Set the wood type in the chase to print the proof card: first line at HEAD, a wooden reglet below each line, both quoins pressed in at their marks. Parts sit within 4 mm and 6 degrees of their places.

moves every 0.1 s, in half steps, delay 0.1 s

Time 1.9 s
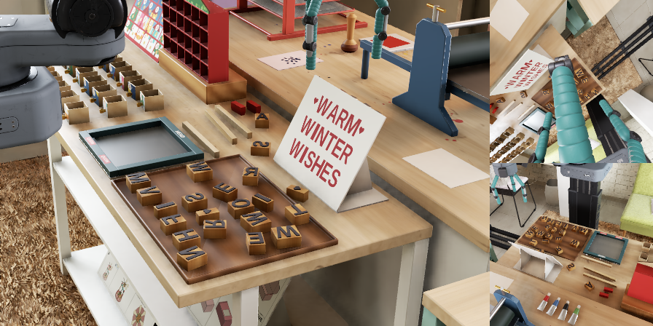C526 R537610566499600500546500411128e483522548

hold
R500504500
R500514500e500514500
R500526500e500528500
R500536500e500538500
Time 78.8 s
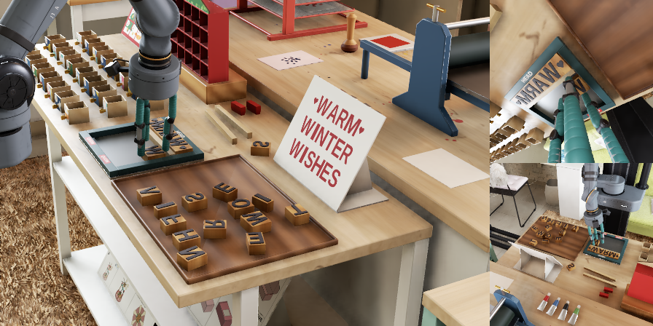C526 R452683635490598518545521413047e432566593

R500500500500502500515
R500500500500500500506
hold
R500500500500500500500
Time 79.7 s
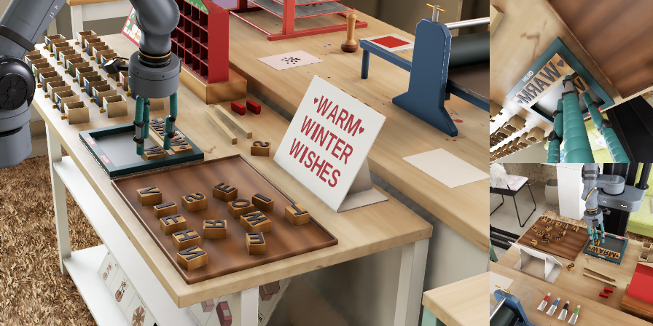C526 R453680634490598519543521412053e432565591

R546480462500526500500
R569486442500540500500e512500457
R589494426500552500500e520508452
R602498415500560500500e529514448
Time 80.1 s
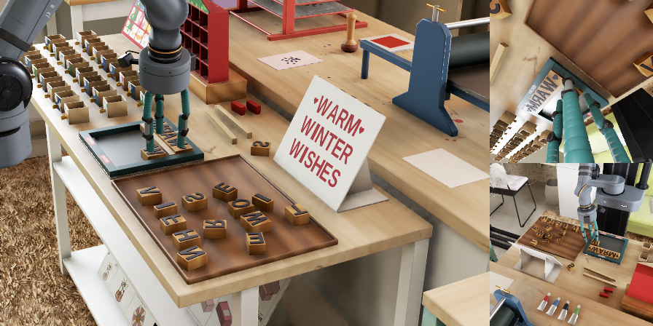C526 R464676625495598521522521405058e434564582

R608500411500564500500
R609502409498564498500
R609500409498564498500
R609500409500562498500
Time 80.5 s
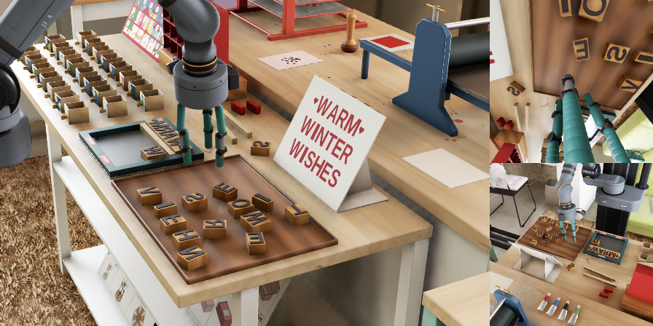C526 R487676606504598520475521406058e443568572

R602500415500558498500
R591500424498554498500
R565502446498540498500
R541504468498524498500
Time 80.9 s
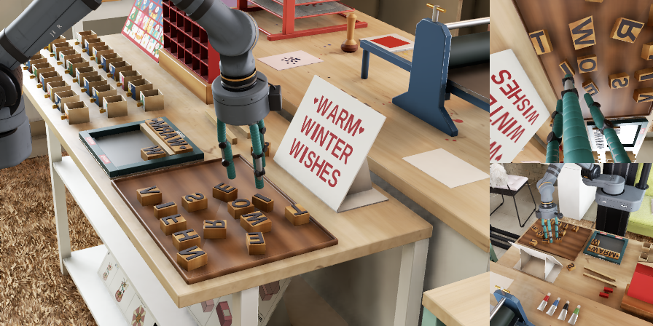C526 R508676588512598517438521424058e451572566

R522504484498512498500
R508504497498504498500
R502504500
hold
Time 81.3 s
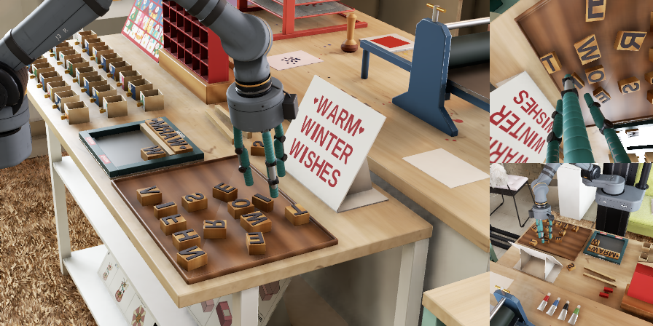C526 R512677585514598515432521429058e453573566

R500502500
hold
hold
hold
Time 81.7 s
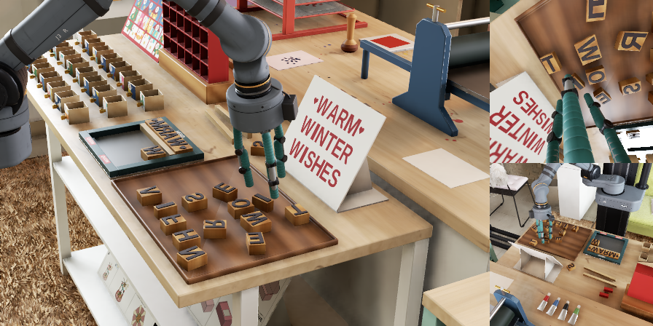C526 R512678585514598515432521429058e453573566

R498502502
R498504502
R500510502
R500516502
R500518502
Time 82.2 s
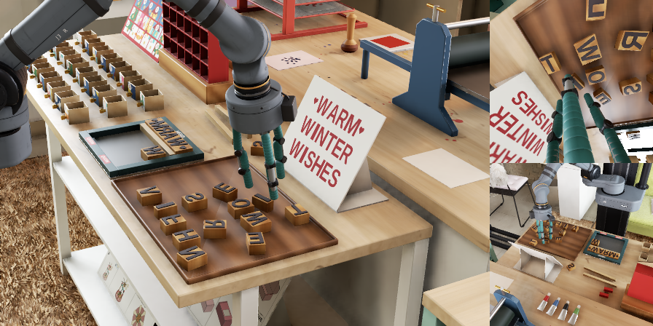C526 R512680585514598515432521429058e454574566

R500516500
R500512498
R500508500500500500487
hold
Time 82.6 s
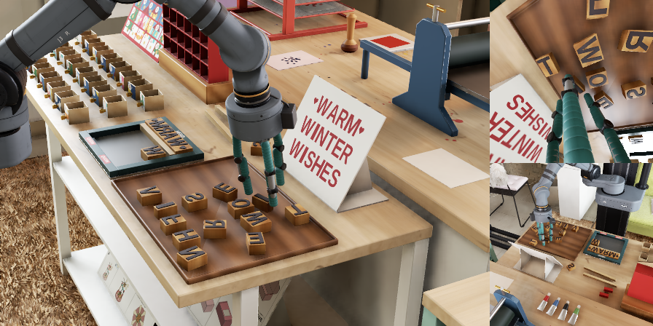C526 R512682585514598515432521429058e455575566

hold
hold
R500498500500500500494
R500490500
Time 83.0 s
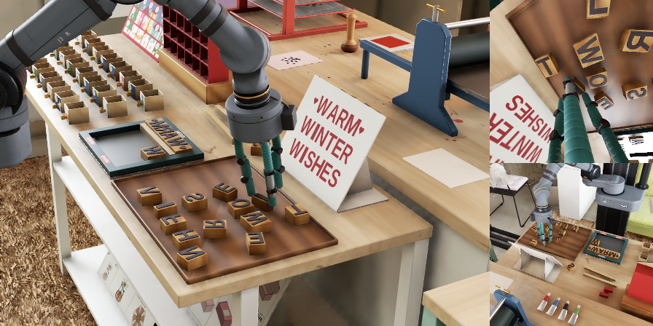C526 R512683585514598515432521429047e455575566

R498480500
R494470503500496500500e482490496
R485464513500492500505
R467462531500482500500
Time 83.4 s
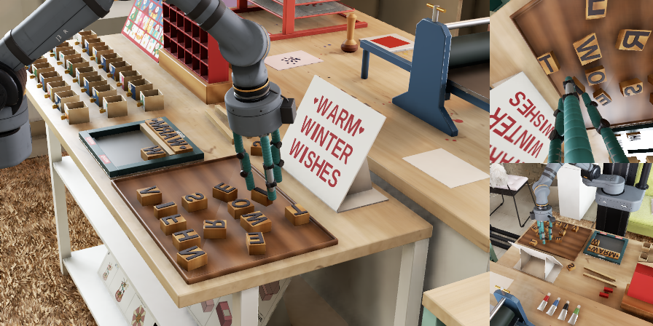C526 R511676586514598515435521427047e451573566

R447470549500470500500
R425482570500458500500
R408494584500450502500
R401500592500446502500
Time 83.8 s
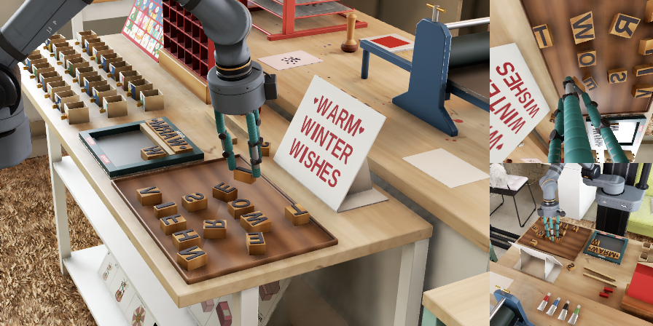C526 R495672600510598519459521411047e442566571

R397502595500442504500
R395500595500442504500
R395500597502442502500
R395500595502442502500e470498547
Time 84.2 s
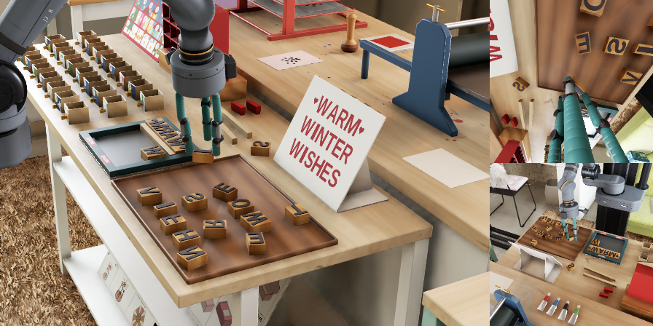C526 R475672618502598520495520402047e434562581

R399500591500444502500
R408502582500450502500
R421504573502456504500
R445508553502468502500
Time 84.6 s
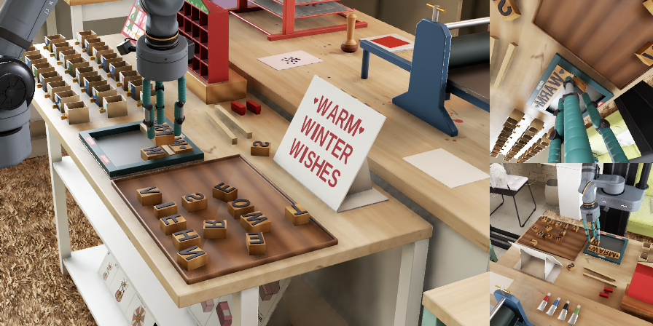C526 R454672637493598519533520408047e429562591

R465512531500480502500
R483512515
R495510506502498500500
R500506500
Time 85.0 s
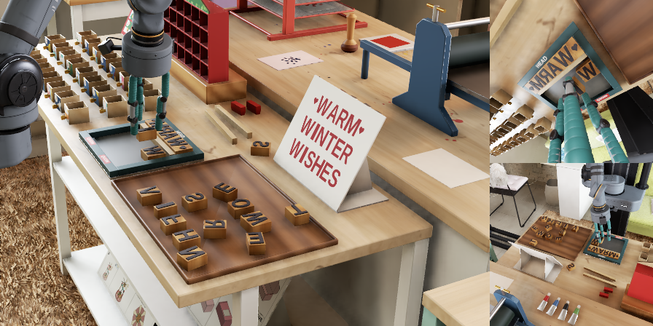C526 R448675643490598518545521413047e429563595

hold
R500502500
hold
hold
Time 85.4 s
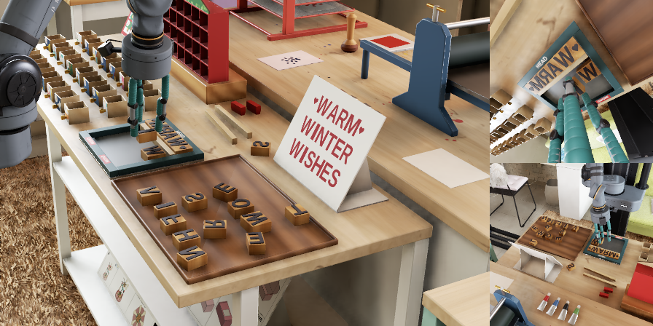C526 R448675643490598518545521413047e429563595

hold
R500502498
R502506498500502500500
R500514498
R500520498
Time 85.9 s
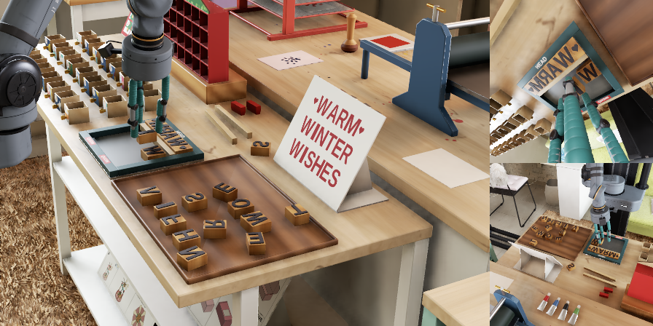C526 R448676643490598518544521413047e429564595

R500524500
R500522500
R500516498
R502510498
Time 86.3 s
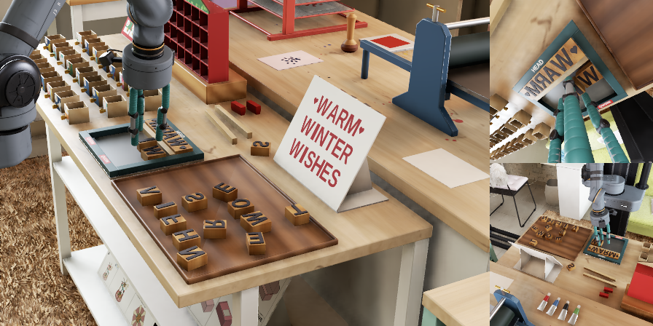C526 R448681643490598518544521413047e430566597

R502504496
R502502496
R502502496
R500504498
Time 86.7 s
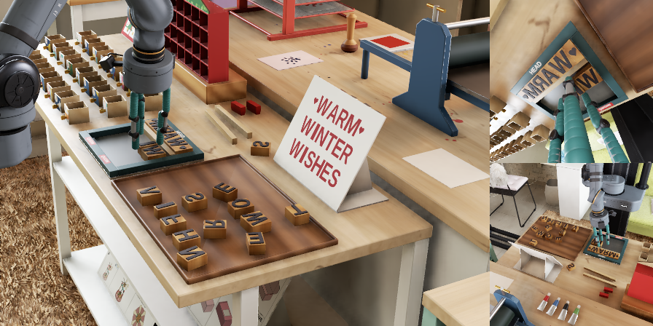C526 R448682642490598519544521413047e431566597

R500502500
hold
hold
R500500500500500500515
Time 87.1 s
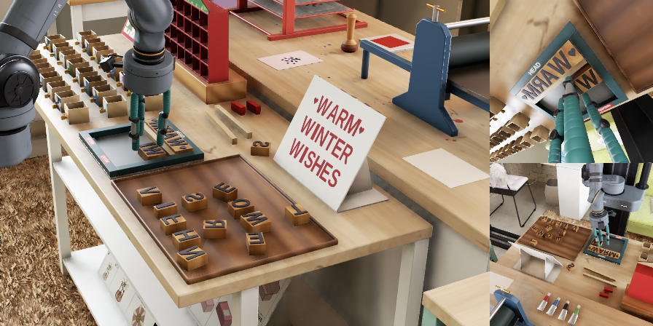C526 R448683642490598518544521413047e431566597

R500500500500500500506
hold
hold
R500496500
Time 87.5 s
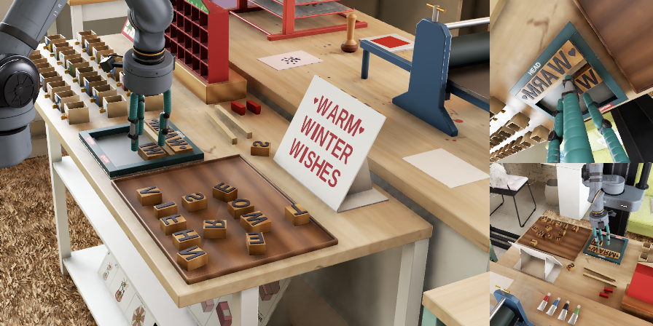C526 R448682642490598518544521413053e431566597

R502490496
R505482486500500500505
R506476472
R512476451500498500500
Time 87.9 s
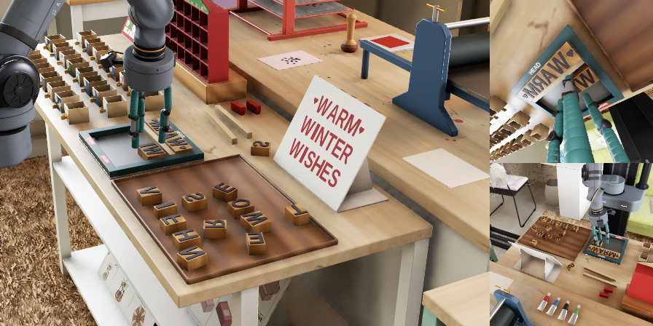C526 R449679639490598519544521413053e430564594

R519484427500496500500
R529490406500494500500
R532496388498494500500e498494434
R533500378498494500500e502498432
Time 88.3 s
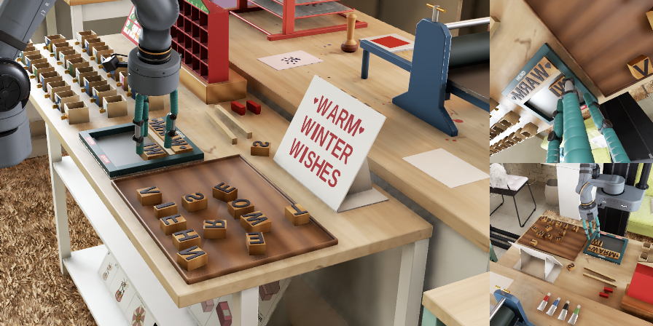C526 R456676616490598518548521415058e429561581

R534502372498492500500e508498432
R536502371498492500500e510504433
R536502371498494500500e508510432
R536500369498494500500e516506435
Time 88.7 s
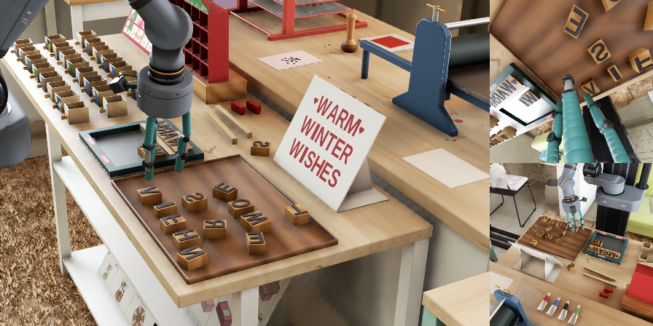C526 R463676588489598518553522418058e431562565

R536500369498492500500e522504438
R538502371498492500500
R538502373496494500500
R533500376496494500500
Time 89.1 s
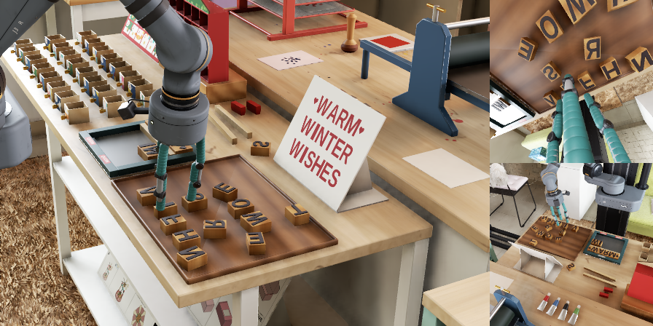C526 R471676559488598518557522421058e436564551

R532500384498494500500
R529502400498494500500
R523502422
R517502445496496498500
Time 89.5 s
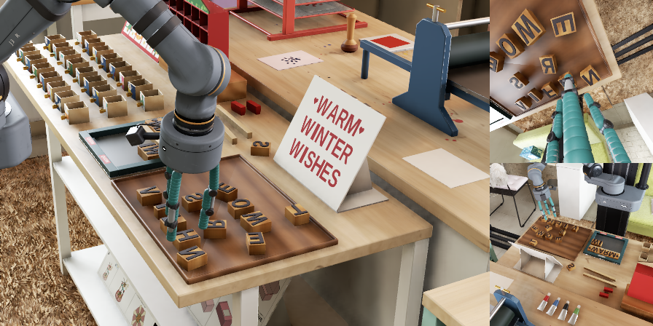C526 R476676541487597518560522423058e440569540

R511504467
R508504483
R505504492
hold
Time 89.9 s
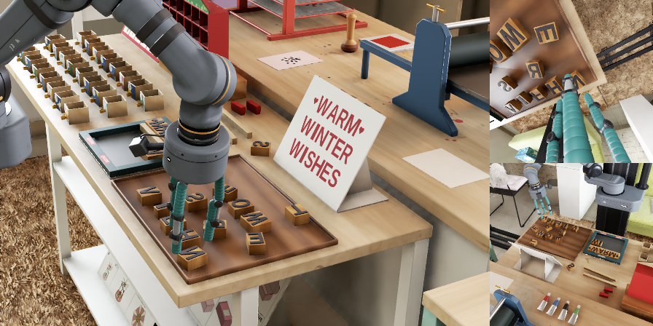C526 R478677536487598517561521423058e441571537

R500502502
hold
R500502500
hold
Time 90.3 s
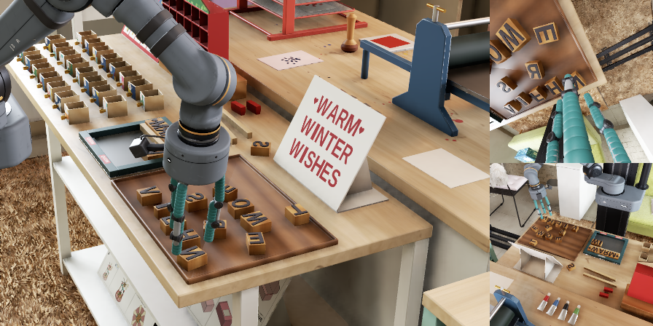C526 R478678536487598516561520423058e441571538

hold
hold
R500502504
R497504506500498502500
R498510504
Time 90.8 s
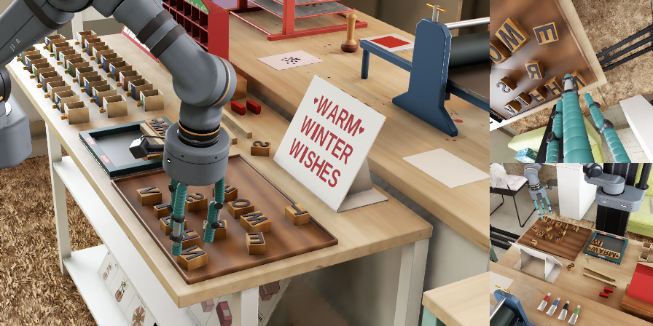C526 R477678537487598516561521424058e441571538

R500516500
R500518500
R500516500
R500512500
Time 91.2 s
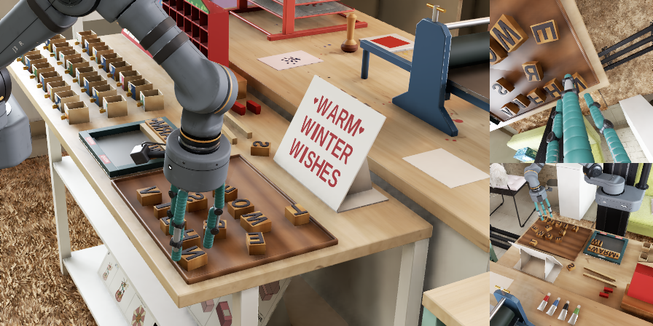C526 R477682536486598516561521424058e443573538

R500506500500500498487
R500502500
R500500500500500500500
hold
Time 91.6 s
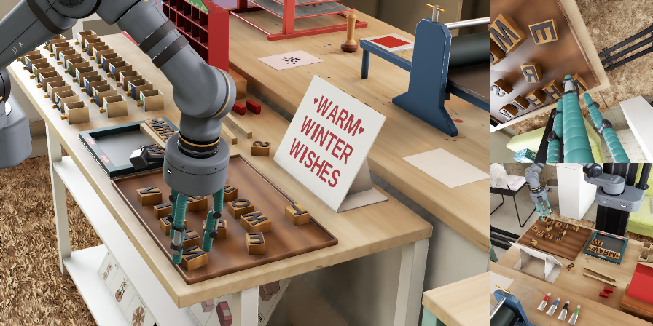C526 R477682537487598516561521424048e443573537

hold
hold
R500500500500500500495
R500492500
R500484500
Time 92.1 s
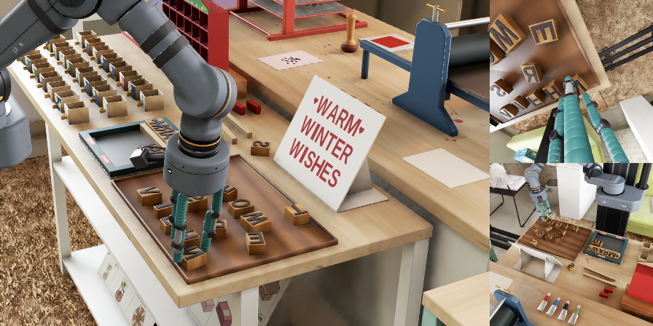C526 R477682537487598516561521424047e443573537

R500472502
R499464508
R494464522500500500505
R489468537500502500500
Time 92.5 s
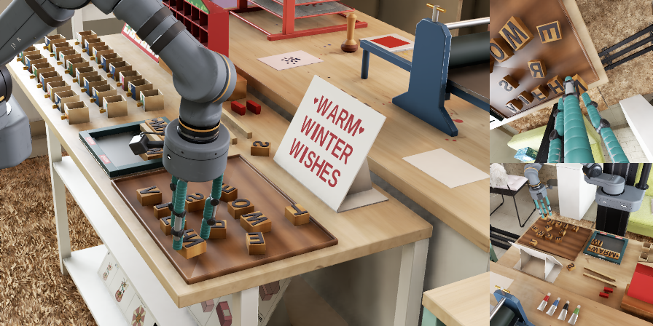C526 R477674540487598516561520424047e440568539

R483478557500504500500e477480528
R479492576502504502500e479484534
R473498596502504502500
R470500610502506500500
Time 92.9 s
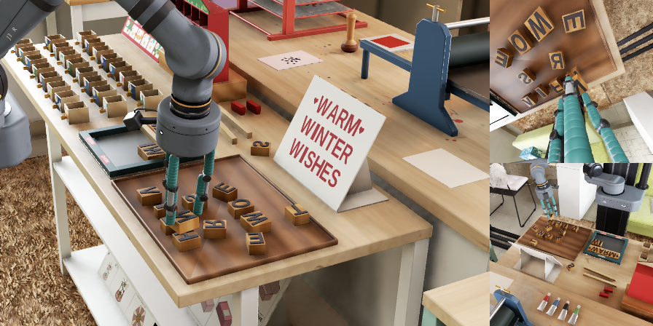C526 R472672555487598516559521422047e435564548

R465500621500506500500
R463498625502506500500
R462498627502508500500
R462500627502508502500
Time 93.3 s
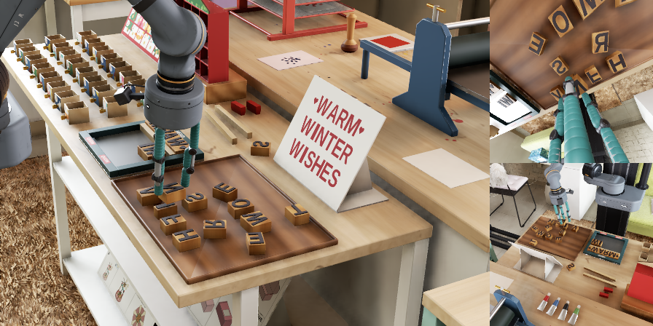C526 R463672585489598516554519418047e430559561

R463500625502506502500
R462500627502506500500e485502557
R463498625504506500500e489504557
R462498627504506500500
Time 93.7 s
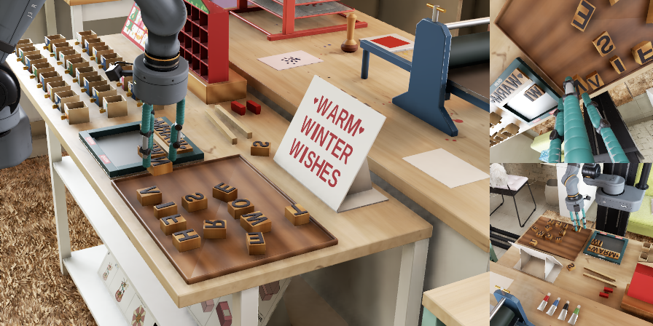C526 R456672609489598516550520416047e428558575

R467500626502506500500
R467500624502508500500
R466498611502506500500
R469498598502504500500
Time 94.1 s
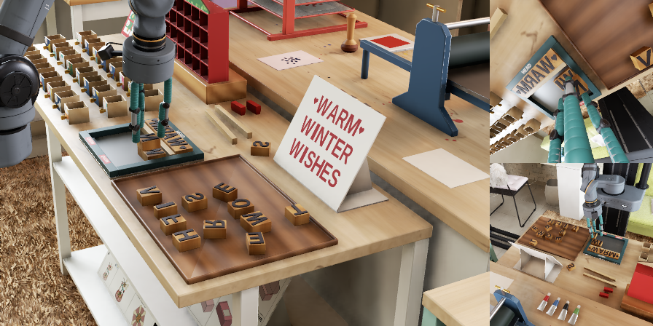C526 R448672635490598517546519413047e428559590

R479500578502504500500
R484500561502504500500
R489504537
R494510522
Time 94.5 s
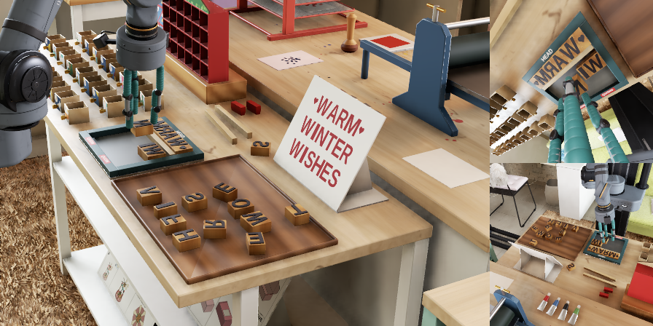C526 R444673649491598517544520412047e428560599

R499512510
R500508502
R500504498
R500502498
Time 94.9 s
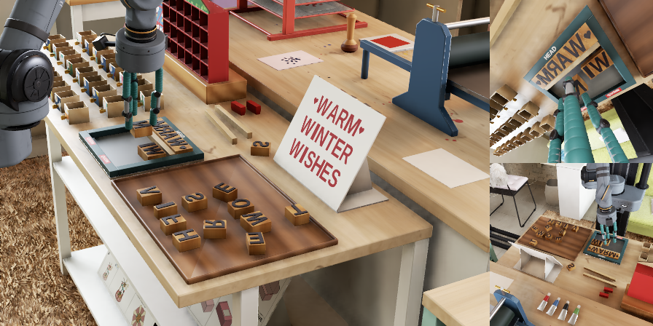C526 R444674650491598518544520412047e428562600

hold
hold
R500500500
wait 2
R502502498
R503504494
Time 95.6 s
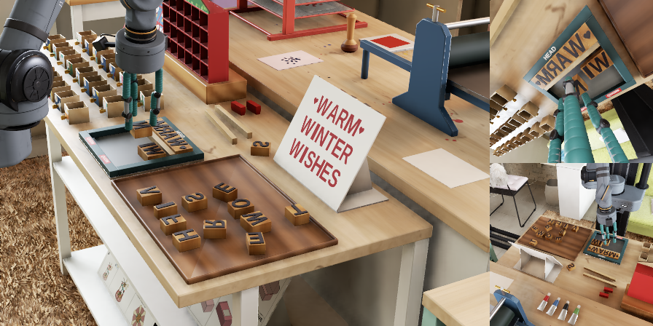C526 R444675650491598518544520412047e428562600

R505510492
R505514494498498500500
R502518496
R500520498
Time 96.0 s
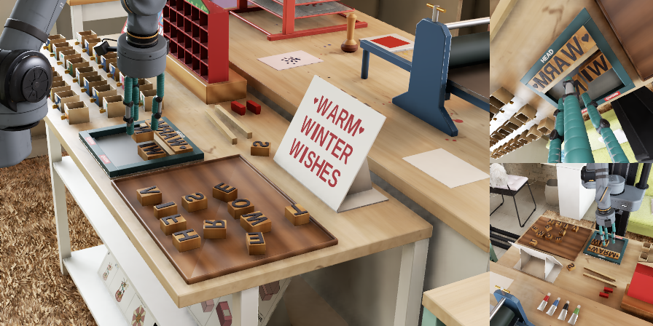C526 R445678649491598517545519413047e429563601

R500520500
R500516500
R500512498
R502506496
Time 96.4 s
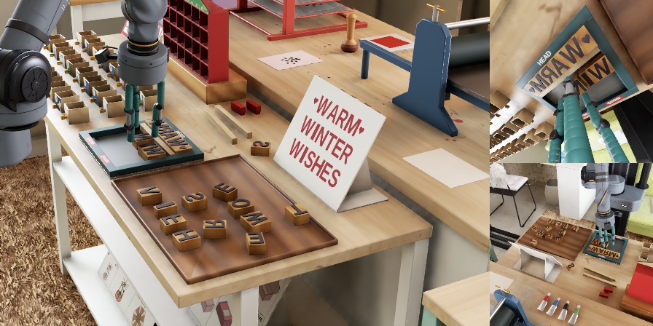C526 R445682648491598517545519413047e430565603

R502502496
R502502496
hold
R500502500
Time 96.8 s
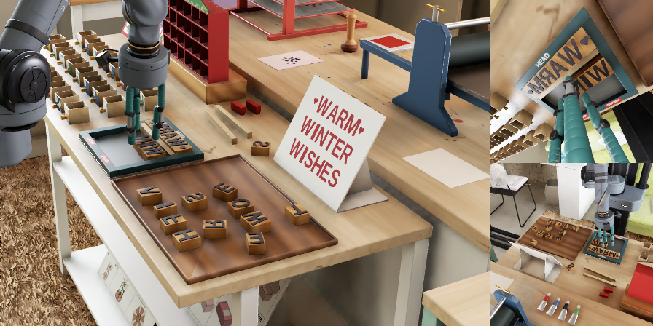C526 R445682648491598517545519413047e431565602

hold
R500502500
hold
hold
R500500500500500498514
